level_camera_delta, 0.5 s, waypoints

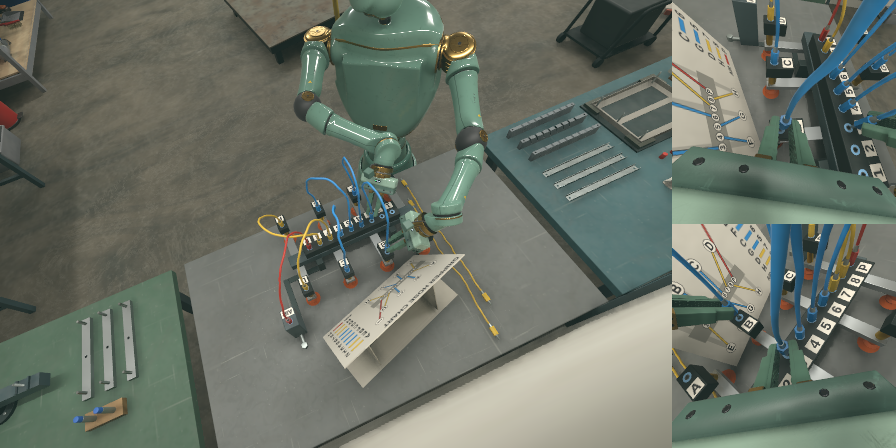R 0 918 549, -27 70 -66, -93 0 38, 15. L 49 921 425, -71 70 -10, -14 0 99, 15. Base. Camera 1087, -11 87 48, 99 13 0

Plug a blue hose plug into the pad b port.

R501506500500500500485 L501503498500500500485 B500500500
